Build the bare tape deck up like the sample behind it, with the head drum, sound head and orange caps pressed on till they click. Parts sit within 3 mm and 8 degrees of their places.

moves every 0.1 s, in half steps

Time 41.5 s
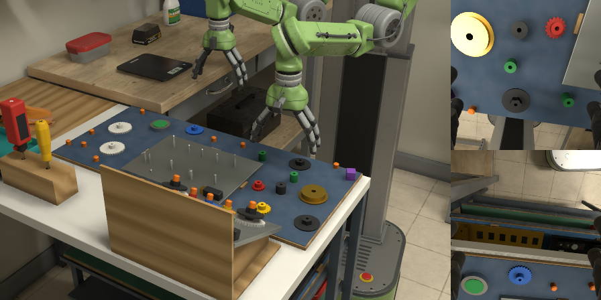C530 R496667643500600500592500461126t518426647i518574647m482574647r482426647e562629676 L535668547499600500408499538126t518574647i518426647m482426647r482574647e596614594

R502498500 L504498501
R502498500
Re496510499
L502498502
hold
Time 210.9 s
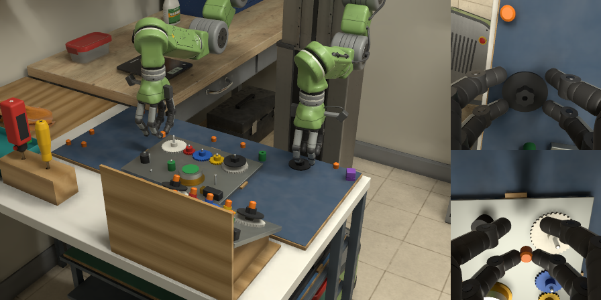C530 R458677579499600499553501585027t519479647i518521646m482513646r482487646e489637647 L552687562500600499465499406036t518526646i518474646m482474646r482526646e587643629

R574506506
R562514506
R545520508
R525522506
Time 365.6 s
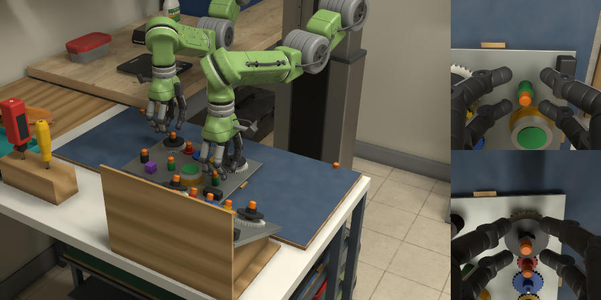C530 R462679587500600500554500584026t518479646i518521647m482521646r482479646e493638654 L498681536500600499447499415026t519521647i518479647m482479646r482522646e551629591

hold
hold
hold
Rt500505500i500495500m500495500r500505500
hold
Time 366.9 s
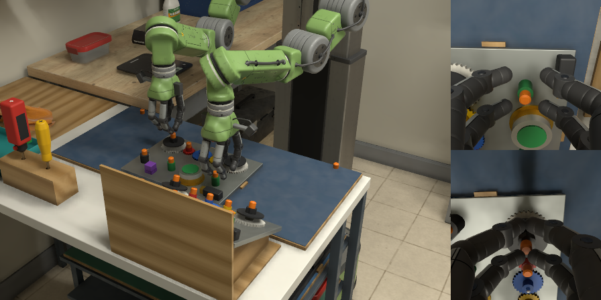C530 R462678587500600500554500584000t518493647i518507647m482509647r482492647e493638654 L497681536500600499447499415026t519521647i518479647m482479646r482522646e551628591

Rt500503500m500495500r500505500
Rt500504498i500494497m500496498r500504498
Rt500508496i500487494m500490495r500510495
Rt500512494i500482491m500485492r500516492
Rt500513494i500481490m500483492r500517492
Rm500484492
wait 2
R502500500
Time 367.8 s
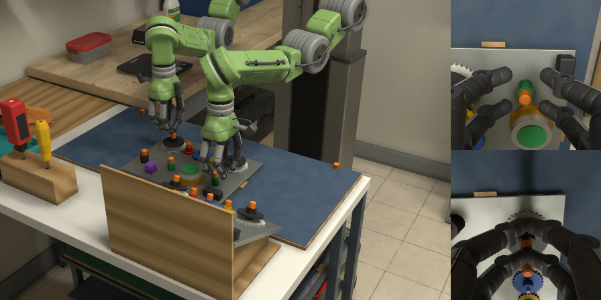C530 R462678587500600500554500584000t518495646i518506647m482506646r482495646e493638654 L497681536500600499447499415026t519521647i518479647m482479646r482522646e551628591

R502504500
R502504502
R502504502
hold
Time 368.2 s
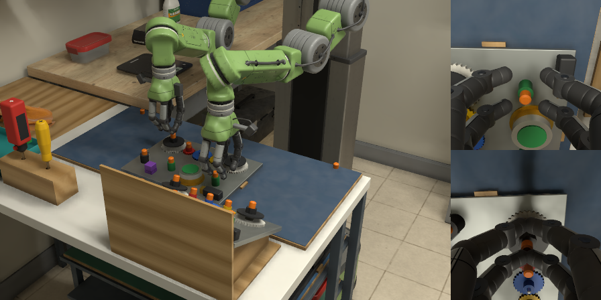C530 R462679586500600500554500584000t518495646i518506647m482506646r482495646e493639654 L498680536500600499447499415026t519521647i518479647m482479646r482522646e551628591

R502506502
R500508502
hold
R501510504
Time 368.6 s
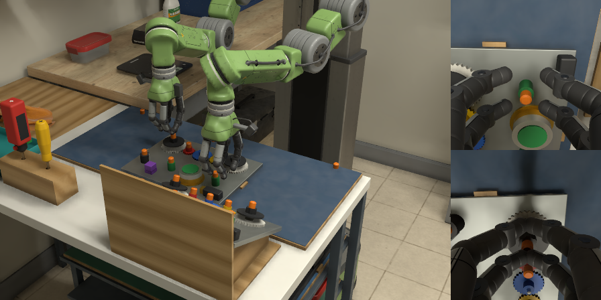C530 R462679586500600500554500584000t518495646i518506647m482506646r482496646e493639654 L498680536500600499447499415026t519521647i518479647m482479646r482522646e551628591

R501510504
R501512504
hold
R501514504
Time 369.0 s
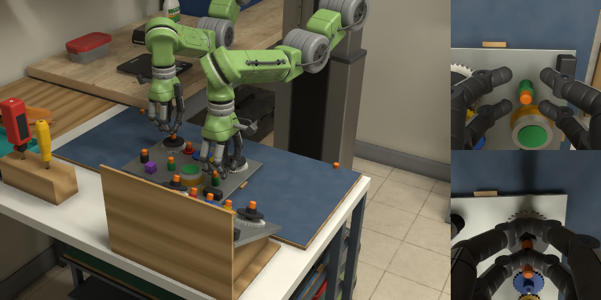C530 R462679586500600499554501584000t518495646i518506647m482506646r482496646e493639654 L498680536500600499447499415026t519521647i518479647m482479646r482522646e551628591

R501516504
R503518507
hold
R500500500500500500500
R502500502502500500500
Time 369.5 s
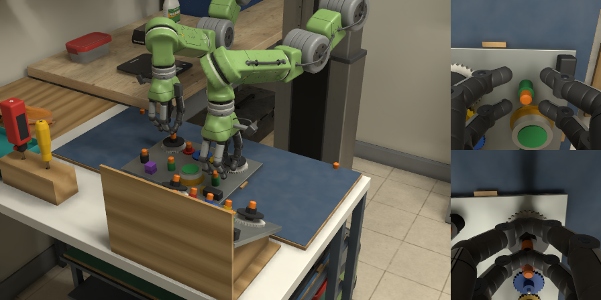C530 R462679586500600499554501584000t518495646i518506647m482506646r482496646e493639654 L498680536500600499447499415026t519521647i518479647m482479646r482522646e551628591

hold
Rt500510495i500484492m500487494r500512494
Rt500506497i500489495m500492497r500507496
Rr500507496
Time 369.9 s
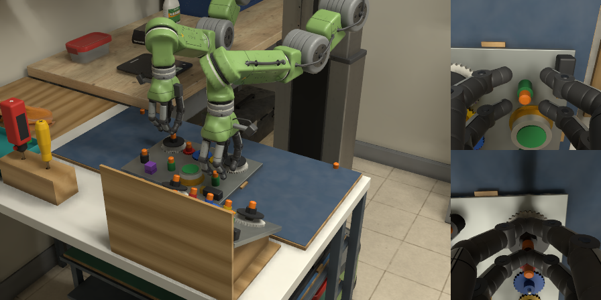C530 R462679586500600499554500584000t518495646i518506647m482506646r482495646e493639654 L498680536500600499447499415026t519521647i518479647m482479646r482522646e551628591

Rr500508496 Lt500499500i500501500
Rt500507497m500491497r500509496 Lt500495500i500505500m500504500r500495500
Rt500508496i500487494m500490496r500511495
Rt500509496i500486494m500489496r500512495 Lt500495500i500505500m500504500
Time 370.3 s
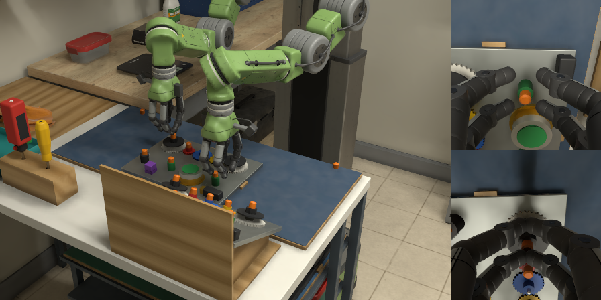C530 R462679586500600499554500584000t518495647i518506647m482505646r482494646e493639654 L498681536500600499447499415017t519516647i518483647m482482646r482518646e551628591

Rt500510495i500485492m500488494r500513494 Lt500495500i500505500m500504500r500495500
Rt500511495i500483492m500487494r500515493 Lt500495500i500505500m500504500r500495500
R502500502t500507497i500488495m500492497r500510496 Lt500495500i500505500m500504500r500495500
Ri500489495m500493497r500509496 Lt500495500i500505500m500504500r500495500
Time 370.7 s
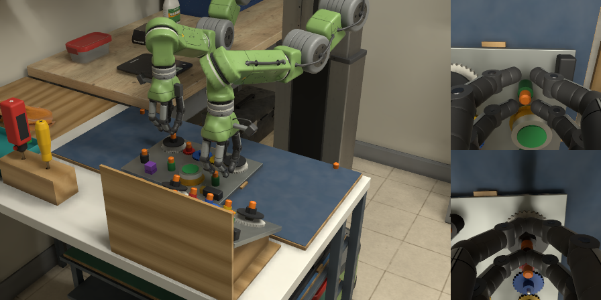C530 R462679586500600500554500584000t518495647i518506647m482505646r482494646e493639654 L497681536500600499447499415006t519510647i518488647m482486646r482513647e551628591

Ri500489495 L501498504t500495500i500505500m500504500r500495500
Rm500492497r500510496 Lt500495500i500505500m500504500r500495500
Rt500508496i500487494m500490496r500511495 Li500505500m500505500r500495500
Rt500509496i500486493m500489495r500512495 Li500504500m500505500r500495500
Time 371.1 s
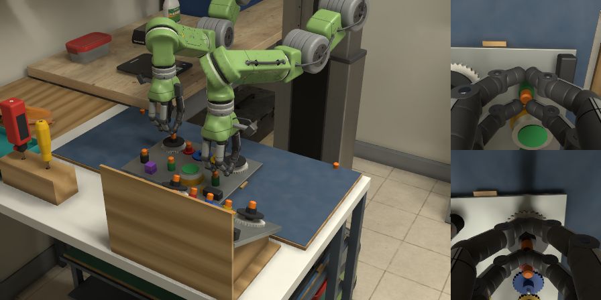C530 R462679586500600500554500584000t518495647i518506647m482505646r482494646e493639654 L498680536500600499447499415000t519506647i518492647m482491646r482507647e551628591

Rt500508496i500487494m500491496r500511495 Lm500505500
Rt500507497i500489495m500493497r500509496 Li500503499m500502500r500499500
Lt500494497i500508496m500505497r500494497
L500498502t500490495i500514493m500511494r500488494
Rt500508497i500488495m500491497r500510496 Lt500486493i500519490m500516491r500483491
Rt500509496i500487494m500490496r500512495
Rt500510496i500485493m500489495r500513494 Lm500515493
Rt500510495i500484492m500488494r500515493 L502502500r500484492
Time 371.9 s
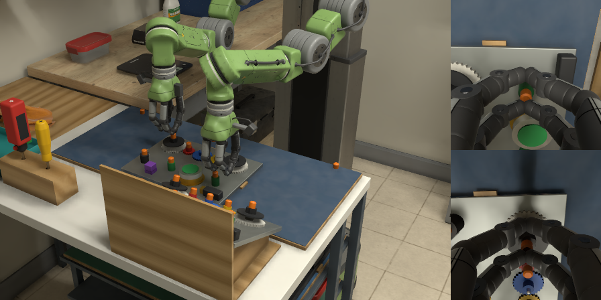C530 R462679586500600500554500584000t518495647i518506647m482505646r482494646e493639654 L497680536500600499447499415000t519504646i518494647m482494645r482505646e551628591

Rt500509496i500485493m500489495r500513494 L502504500
Rt500506497i500489495m500493497r500509496 L502504500
L502504502
hold
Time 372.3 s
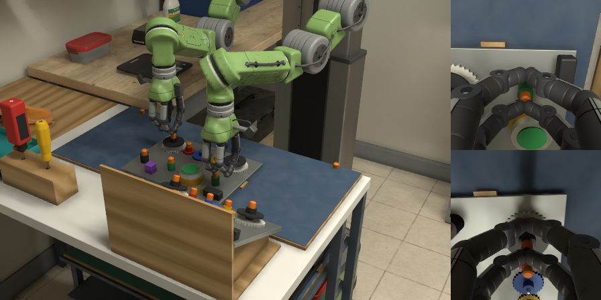C530 R462679586500600500554500584000t518495647i518506647m482505646r482494646e493639654 L497681536500600499447499415000t519504646i518494647m482493646r482504646e551629591

Rt500507497 L501504504
L501506504
hold
L504508503
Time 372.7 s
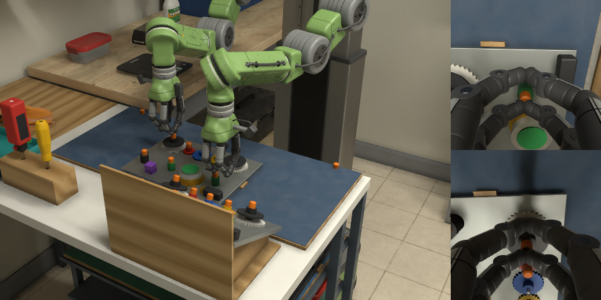C530 R462679586500600499554500584000t518495647i518506647m482505646r482493646e493639654 L497681536499600499447499415000t519504646i518494647m482493646r482504646e551629591

L504510503
hold
L503510505
L503510505
L503512505
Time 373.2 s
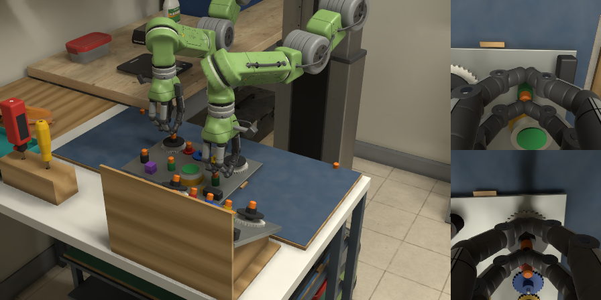C530 R462679587500600499554500584000t518495647i518506647m482505646r482493646e493639654 L497682536499600499447498415000t519504646i518494647m482493646r482504646e551629591

L505514505
L505516505
hold
L505518505
L505520505
hold
R500500500 L500500500500500500500
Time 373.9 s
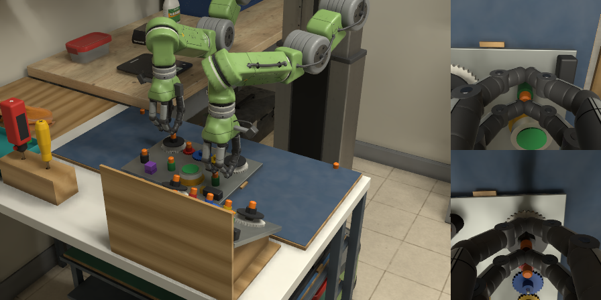C530 R463679587500600499554500584000t518495647i518506647m482505646r482493647e493639654 L497682536498600499447498415000t519504646i518494647m482493645r482504645e552629591

L502500502500500498500
hold
Rt500508497i500488495m500491496r500510496
Rt500509496i500486494m500489495r500511495
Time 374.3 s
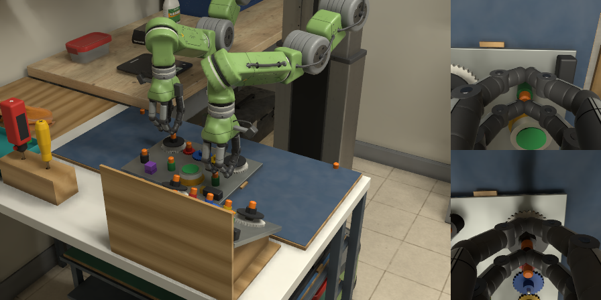C530 R462679586500600500554500584000t518495647i518506647m482506646r482494646e493639654 L497682536499600499447498415000t519504646i518494647m482493646r482504646e551629591

Ri500485493m500488495r500513495
Rt500508496i500486494m500490496r500511495 Lt500488494
Rt500504497i500492495m500495497r500506496 L501500504500500498500t500494496i500512494m500510495r500491495
R502498502t500494499i500504498m500505499r500495499 Lt500505499i500498498m500498499r500504499
Rt500487499i500513499m500513500r500487500 Lt500514500i500488500m500488501r500514501
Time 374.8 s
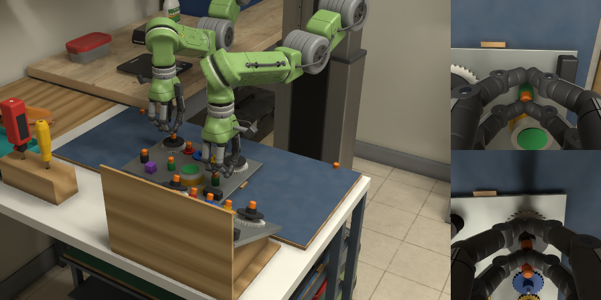C530 R462679586500600500554500584000t518492646i518507646m482508645r482492645e493639654 L497682536500600499447499415000t519508646i518493646m482492645r482506645e551629591

Rt500487500i500514500m500514501r500487501 Lt500514500i500486500m500487501r500515501
Lt500510501r500514502
Rm500505501 Lr500506500
Lr500502500
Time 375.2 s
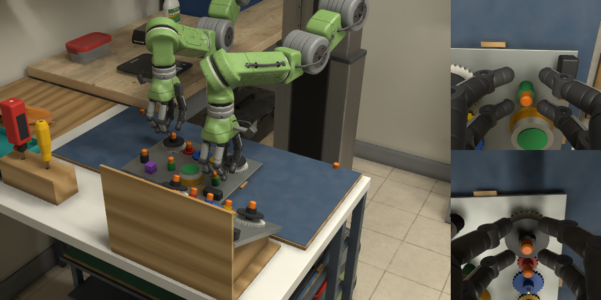C530 R462679586500600500554500584024t518480646i518520646m482520647r482481647e493639654 L497682536500600499447499415024t519520647i518480646m482480646r482520646e551629591

hold
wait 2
R502502502 L502502502
R502506502 L502506500
R502510502 L502508500
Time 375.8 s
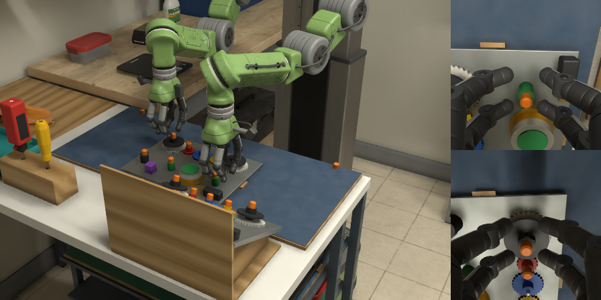C530 R463680587500600500554500584024t518480646i518520646m482520647r482480647e493639654 L497683536500600499447499415024t519520647i518480646m482480646r482520646e551629591

R502510502 L502508502
R502508500 L500506502
R502504500 L500504502
R500502502
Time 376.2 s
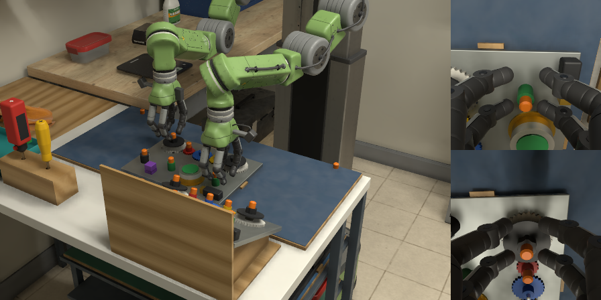C530 R463682586500600500554500584024t518480646i518520646m482520647r482480647e493640654 L497684536500600499447499415024t519520647i518480646m482480646r482520646e551630591

hold
hold
Rt500501500i500499500m500498500r500502500 Lt500498500i500501500m500501500r500499500
Rt500504500i500495500m500495500r500505500 Lt500495500i500504500m500505500r500495500
Rm500495500 Lt500495500
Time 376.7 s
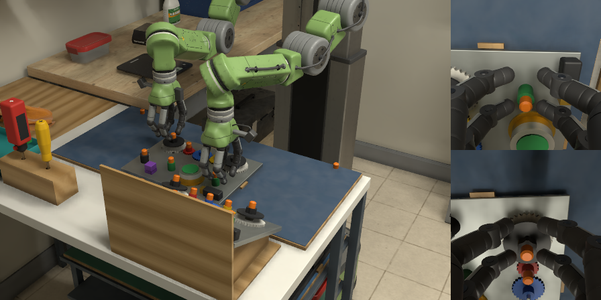C530 R463682586500600500554500584019t518483646i518518647m482517647r482483647e493640654 L497684536500600499447499415019t519517647i518482646m482482647r482518646e551630592

Rt500504500i500495500m500494500r500505500 Lt500495500i500504500m500505500r500495500
Rt500504500i500495500m500494500r500505500 Lt500495500i500504500m500505500r500495500
Rt500504500i500495500m500494500r500505500 Lt500495500i500504500m500505500r500495500
Rt500504500i500495500m500500499r500505500 Lt500495500i500504500m500505500r500498500
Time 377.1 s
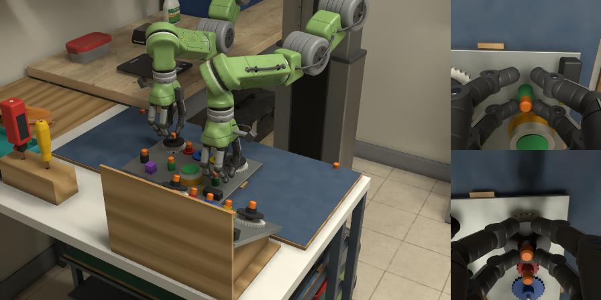C530 R463682586500600500554500584009t518487646i518512647m482514648r482487647e493640654 L497684536500600499447499415008t519511647i518487646m482487647r482514647e551630592

Rt500504500i500495500m500500499r500500499 Lt500495500i500504500m500500499r500501500
Rt500504500i500495500r500500499 Lt500495500i500504500m500500499r500500499
Rt500504500i500495500 Lt500496500i500504500
Rt500504501i500495500 Li500505500
